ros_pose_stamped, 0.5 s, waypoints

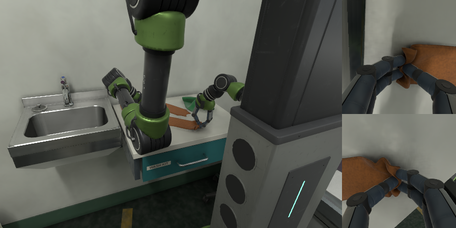R 366 -103 846, 5 3 -100, -77 -63 -5, 0, tips 0 -10 145, 12 4 147, -12 3 147. L 489 184 846, 3 -4 -100, 9 -99 5, 0, tips 0 14 143, 12 1 145, -12 1 145. Base. Camera -356 392 1337, 81 -37 -46, -40 -91 4
right_pose: {position: {x: 0.3661, y: -0.1029, z: 0.8456}, orientation: {x: -0.904, y: 0.427, z: -0.016, w: 0.023}}
right_gripper: {position: 0.0000}
right_thumb: {thumb_x: 0.0000, thumb_y: -0.0098, thumb_z: 0.1450}
right_index: {index_x: 0.0115, index_y: 0.0036, index_z: 0.1468}
right_middle: {middle_x: -0.0115, middle_y: 0.0029, middle_z: 0.1472}
left_pose: {position: {x: 0.4890, y: 0.1842, z: 0.8457}, orientation: {x: 0.999, y: 0.046, z: 0.015, w: 0.023}}
left_gripper: {position: 0.0000}
left_thumb: {thumb_x: 0.0000, thumb_y: 0.0142, thumb_z: 0.1433}
left_index: {index_x: 0.0115, index_y: 0.0007, index_z: 0.1453}
left_middle: {middle_x: -0.0115, middle_y: 0.0006, middle_z: 0.1447}
base: {forward: 0.0000, left: 0.0000, turn_left: 0.000}

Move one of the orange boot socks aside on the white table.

right_pose: {position: {x: 0.4926, y: -0.0756, z: 1.0001}, orientation: {x: -0.869, y: 0.440, z: -0.136, w: 0.184}}
right_thumb: {thumb_x: 0.0000, thumb_y: 0.0017, thumb_z: 0.1400}
right_index: {index_x: 0.0115, index_y: -0.0054, index_z: 0.1417}
right_middle: {middle_x: -0.0115, middle_y: -0.0079, middle_z: 0.1423}
left_pose: {position: {x: 0.5904, y: 0.1199, z: 0.9999}, orientation: {x: 0.970, y: -0.011, z: 0.174, w: 0.171}}
left_thumb: {thumb_x: 0.0000, thumb_y: 0.0062, thumb_z: 0.1403}
left_index: {index_x: 0.0115, index_y: 0.0084, index_z: 0.1415}
left_middle: {middle_x: -0.0115, middle_y: 0.0060, middle_z: 0.1416}
base: {forward: 0.0001, left: 0.0001, turn_left: 0.000}
